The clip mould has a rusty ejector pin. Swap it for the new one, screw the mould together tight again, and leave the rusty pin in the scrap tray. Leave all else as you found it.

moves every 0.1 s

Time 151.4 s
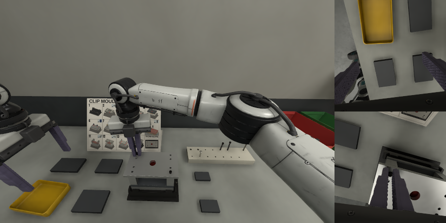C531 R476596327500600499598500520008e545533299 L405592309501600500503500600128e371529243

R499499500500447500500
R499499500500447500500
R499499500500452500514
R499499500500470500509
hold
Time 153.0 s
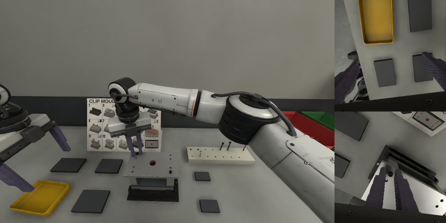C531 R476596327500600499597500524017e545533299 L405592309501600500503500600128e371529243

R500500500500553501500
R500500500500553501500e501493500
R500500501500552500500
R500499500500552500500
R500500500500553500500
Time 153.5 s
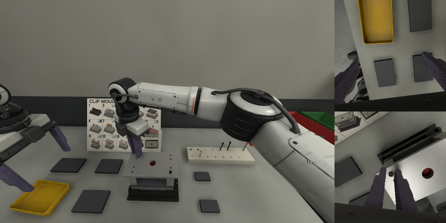C531 R476596327499600500572501431017e545531298 L405592309501600500503500600128e371529243

R500500500500553500500
R500500500500552501500
R500500500500552501500
R500500500500553500500
R500500500500553500500
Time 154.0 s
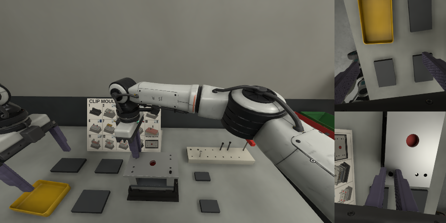C531 R475596326499600501479501402017e545529298 L405592309501600500503500600128e371529243

R500500500500552500500
R501500500500552500500
R500500499500553500500
R500500500500553500500
R500500500500552500500
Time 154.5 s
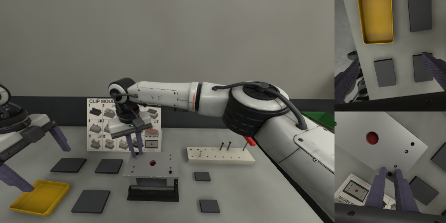C531 R475596326500600501410501456017e545527298 L405592309501600500503500600128e371529243

R500500500500552500500
R500500500500553500500
R500500500500553500500
R500501500500552500500
R500501500500552500500
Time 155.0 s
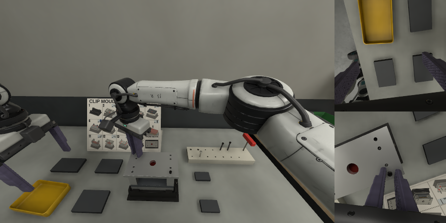C531 R474596327501600500420501561017e544525297 L405592309501600500503500600128e371529243

R499500500500553500500
R499499500500553500500
R500500500500549500500
R500500500500530500500
hold
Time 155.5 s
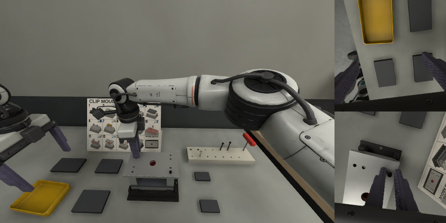C531 R475596328501600500492500600017e543522296 L405592309501600500503500600128e371529243

R500500500500501500500
R500500500500500500483
hold
hold
hold
hold
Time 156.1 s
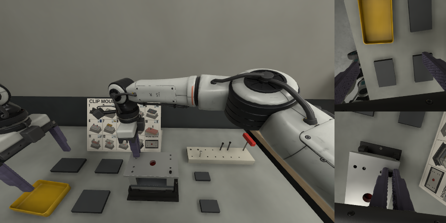C531 R475596328501600500496500600009e543522296 L405592309501600500503500600128e371529243

hold
R500500500500496500500
R501500500500478500500
R501500500500458500500
R501500501500449500500
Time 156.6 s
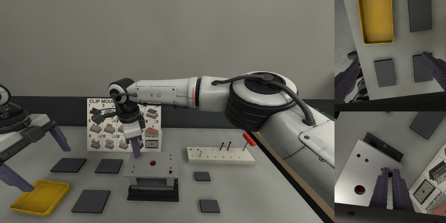C531 R475596327501600500463501593009e544523296 L405592309501600500503500600128e371529243

R500500501500448500500
R500500501500448500500
R500500502500448500500
R500500502500448500500
R500500502501447501500
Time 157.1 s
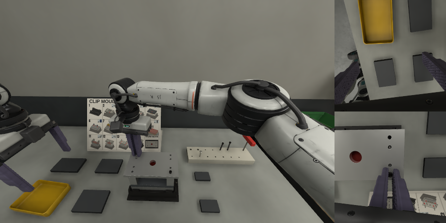C531 R475596326501600500400501509009e544527298 L405592309501600500503500600128e371529243

R500499502501447501500
R500499502500448500500
R499500501500448500500
R499500501501448501500
R499500501501448501500
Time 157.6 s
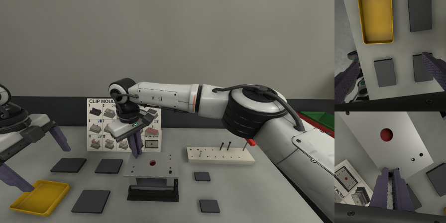C531 R475596326500600501439501421009e545529298 L405592309501600500503500600128e371529243

R499500501500447500500
R499500501500447500500
R499500500500448500500
R499500500500448501500
R498500500500447500500
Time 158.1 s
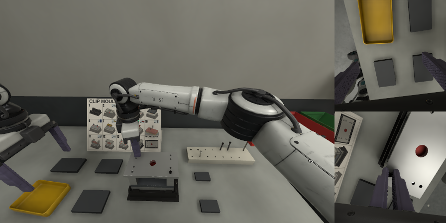C531 R476596326499600501534501406009e545531299 L405592309501600500503500600128e371529243

R498500500500447500500
R499500500500448500500
R499500500500448500500
R499500500499448500500
R499500500499447500500
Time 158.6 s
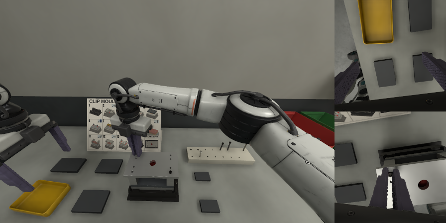C531 R476596327499600499598500478009e545533299 L405592309501600500503500600128e371529243

R499500499500447500500
R499500499500448500500
R500500499500448500500
R500499499500447500500
R500499499500451500515
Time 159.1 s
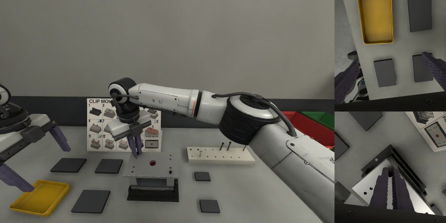C531 R476596328500600499571500571009e545534299 L405592309501600500503500600128e371529243

R500499500500470500508
hold
R500499500500499500500
hold
hold
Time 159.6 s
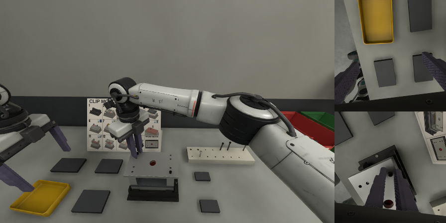C531 R476596328500600499557500582017e545534299 L405592309501600500503500600128e371529243

hold
hold
R500501500500522500500
R500501500500545500500
R500500499500552500500
R500500499500552500500
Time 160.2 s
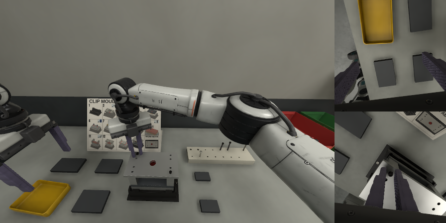C531 R476596327500600499591500541017e545534299 L405592309501600500503500600128e371529243

R500500500500553500500
R500500501500553501500
R500500500500553501500
R500500500499553500500e500493498
R500500500499552500500
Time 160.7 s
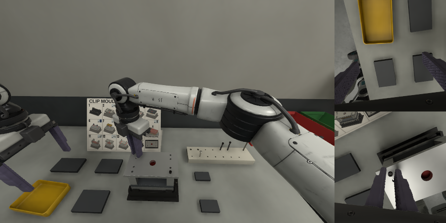C531 R476596327499600500577500436017e545531299 L405592309501600500503500600128e371529243

R500499500500552500500
R500500500500553500500
R500500501500553500500
R500500500500552500500
R500500500500552500500
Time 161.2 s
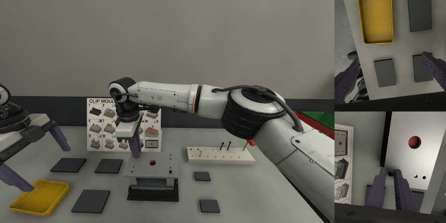C531 R476596326499600500488500401017e545529298 L405592309501600500503500600128e371529243

R500500500500553500500
R500500500501553500500
R500500500501552500500
R500500500500552500500
R500500500500553500500
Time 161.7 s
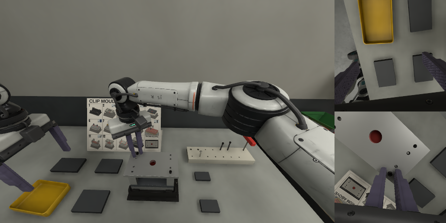C531 R475596326500600501414501449017e545527298 L405592309501600500503500600128e371529243

R500500500500553500500
R500500500500553500500
R500500500500553500500
R500500499500552500500
R500500499500552500500
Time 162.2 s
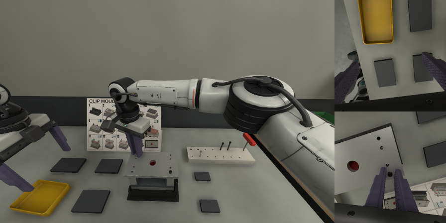C531 R474596327501600500416501554017e544525297 L405592309501600500503500600128e371529243

R500500500500553500500
R500500501500553500500
R500500500500552500500
R500500500500549500500
R500500499500530500500
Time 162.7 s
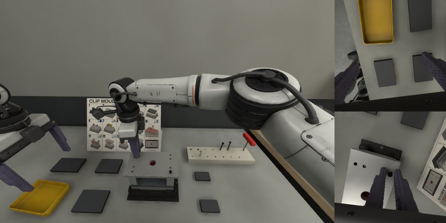C531 R475596328501600500494500600017e544522296 L405592309501600500503500600128e371529243

R500500500500510500500
hold
R500500500500500500483
hold
hold
R500500500
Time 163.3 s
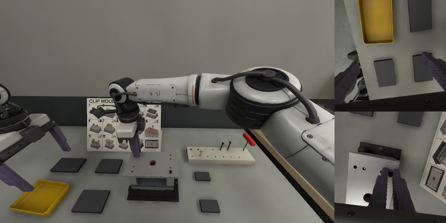C531 R475596328501600500498500600009e544521296 L405592309501600500503500600128e371529243

hold
hold
R500500500500496500500
R500500500500477500500
R500500500500458500500
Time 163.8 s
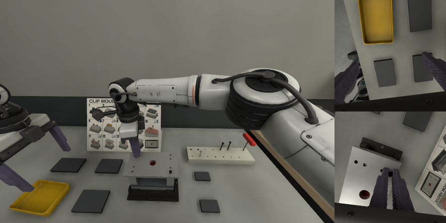C531 R475596327501600500474500597009e544522296 L405592309501600500503500600128e371529243

R500500500500449500500
R500500500500447500500
R500500500500447500500
R500500501500448500500
R500500501500448500500
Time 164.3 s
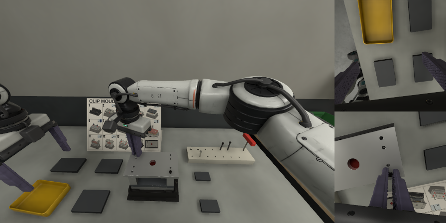C531 R474596327501600501405501530009e544525297 L405591309501600500503500600128e371529243

R500500501500447500500
R500500501500447500500
R500500501500447500500
R499500501500447500500
R499500501500448500500
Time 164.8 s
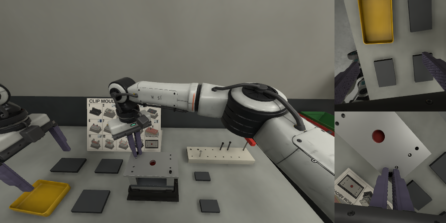C531 R475596326500600501424501435009e544528298 L405591309501600500503500600128e371529243

R499500501500448501500
R499500501500447501500
R499500501500447501500
R499500500500447500500
R499500500500447500500
